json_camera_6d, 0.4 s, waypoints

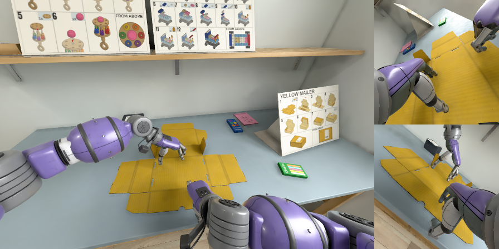R 25 272 423, -3 77 63, -30 -61 73, 31, tips 16 15 107, 16 79 108, 6 43 74, -10 40 66. L -68 155 552, -5 83 56, -93 16 -32, 85, tips 15 3 125, 20 -95 127, 4 -98 125, -12 -98 122. Base. Head -6 35. Camera 479, 0 -81 -58
{"right": {"position": [0.025, 0.272, 0.423], "rotation": [-0.955, 0.169, -0.244, -0.295, -0.611, 0.735], "gripper": 0.031, "thumb": [0.016, 0.015, 0.107], "index": [0.016, 0.079, 0.108], "middle": [0.006, 0.043, 0.074], "ring": [-0.010, 0.040, 0.066]}, "left": {"position": [-0.068, 0.155, 0.552], "rotation": [0.353, 0.539, -0.765, -0.935, 0.162, -0.317], "gripper": 0.085, "thumb": [0.015, 0.003, 0.125], "index": [0.020, -0.095, 0.127], "middle": [0.004, -0.098, 0.125], "ring": [-0.012, -0.098, 0.122]}, "base": [0.000, 0.000, 0.000], "head": [-0.098, 0.619]}

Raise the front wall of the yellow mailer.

{"right": {"position": [0.024, 0.272, 0.423], "rotation": [-0.955, 0.170, -0.245, -0.297, -0.610, 0.735], "gripper": 0.031, "thumb": [0.016, 0.015, 0.107], "index": [0.016, 0.079, 0.108], "middle": [0.006, 0.043, 0.073], "ring": [-0.010, 0.041, 0.066]}, "left": {"position": [-0.068, 0.178, 0.568], "rotation": [0.352, 0.541, -0.764, -0.935, 0.161, -0.316], "gripper": 0.080, "thumb": [0.015, -0.004, 0.126], "index": [0.021, -0.099, 0.126], "middle": [0.004, -0.095, 0.126], "ring": [-0.012, -0.096, 0.122]}, "base": [0.000, 0.000, 0.000], "head": [-0.099, 0.619]}
